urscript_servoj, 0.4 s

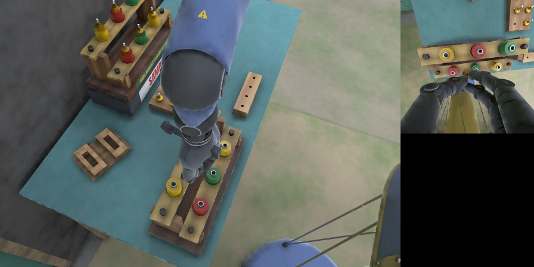R joints 105 19 -116 127 -70 1 -70, 543 -42 276, -1 -10 -100, -10 -99 10, 0, tips 0 -10 176, 15 12 178, -15 3 175. Torso joints 889. Base. Camera 425 231 944, 20 -46 -86, -90 -43 2
servoj([1.8313, 0.3330, -2.0283, 2.2094, -1.2241, 0.0165, -1.2272])
rq_move(255)
set_thumb([0.000, -0.010, 0.176])
set_index([0.015, 0.012, 0.178])
set_middle([-0.015, 0.003, 0.175])
set_torso([0.889])
set_base([0.000, 0.000, 0.0000])

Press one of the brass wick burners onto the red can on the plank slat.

servoj([1.7521, 0.2170, -2.0496, 2.1937, -1.1982, -0.0729, -1.2630])
set_thumb([0.000, 0.000, 0.171])
set_index([0.015, 0.000, 0.173])
set_middle([-0.015, 0.001, 0.174])
set_torso([0.891])
set_base([0.000, 0.000, -0.0001])
